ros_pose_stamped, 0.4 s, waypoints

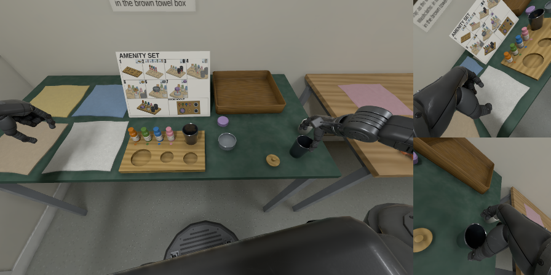R 348 -477 109, 0 0 -100, 95 -30 0, 90, tips 15 -6 124, 24 99 125, 7 99 126, -10 40 66, -22 39 59. L 466 408 224, 0 0 -100, -82 57 0, 27, tips 15 -18 124, 16 -76 125, 6 -43 74, -10 -40 66, -21 -39 60. Base. Head -12 52. Camera 71 -16 594, 59 -13 -80, -21 -98 0
right_pose: {position: {x: 0.3480, y: -0.4768, z: 0.1089}, orientation: {x: -0.806, y: -0.592, z: -0.002, w: 0.001}}
right_gripper: {position: 0.0896}
right_thumb: {thumb_x: 0.0152, thumb_y: -0.0056, thumb_z: 0.1244}
right_index: {index_x: 0.0242, index_y: 0.0989, index_z: 0.1253}
right_middle: {middle_x: 0.0065, middle_y: 0.0990, middle_z: 0.1257}
right_ring: {ring_x: -0.0098, ring_y: 0.0400, ring_z: 0.0656}
right_little: {little_x: -0.0215, little_y: 0.0393, little_z: 0.0592}
left_pose: {position: {x: 0.4660, y: 0.4081, z: 0.2241}, orientation: {x: -0.466, y: 0.885, z: -0.001, w: 0.002}}
left_gripper: {position: 0.0269}
left_thumb: {thumb_x: 0.0154, thumb_y: -0.0177, thumb_z: 0.1241}
left_index: {index_x: 0.0156, index_y: -0.0761, index_z: 0.1254}
left_middle: {middle_x: 0.0063, middle_y: -0.0431, middle_z: 0.0741}
left_ring: {ring_x: -0.0097, ring_y: -0.0400, ring_z: 0.0658}
left_little: {little_x: -0.0210, little_y: -0.0389, little_z: 0.0597}
base: {forward: 0.0000, left: 0.0000, turn_left: 0.000}
head: {pan: -0.209, tilt: 0.909}

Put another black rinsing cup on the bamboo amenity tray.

right_pose: {position: {x: 0.3443, y: -0.4772, z: 0.0774}, orientation: {x: -0.804, y: -0.595, z: -0.002, w: 0.001}}
right_gripper: {position: 0.0904}
right_thumb: {thumb_x: 0.0151, thumb_y: -0.0052, thumb_z: 0.1245}
right_index: {index_x: 0.0242, index_y: 0.0991, index_z: 0.1253}
right_middle: {middle_x: 0.0066, middle_y: 0.0992, middle_z: 0.1257}
right_ring: {ring_x: -0.0099, ring_y: 0.0399, ring_z: 0.0658}
right_little: {little_x: -0.0211, little_y: 0.0391, little_z: 0.0592}
left_pose: {position: {x: 0.4663, y: 0.4083, z: 0.2238}, orientation: {x: -0.466, y: 0.885, z: -0.001, w: 0.001}}
left_gripper: {position: 0.0268}
left_thumb: {thumb_x: 0.0155, thumb_y: -0.0181, thumb_z: 0.1241}
left_middle: {middle_x: 0.0063, middle_y: -0.0431, middle_z: 0.0742}
left_ring: {ring_x: -0.0098, ring_y: -0.0409, ring_z: 0.0655}
left_little: {little_x: -0.0208, little_y: -0.0388, little_z: 0.0597}
base: {forward: 0.0002, left: -0.0001, turn_left: 0.000}
head: {pan: -0.201, tilt: 0.900}
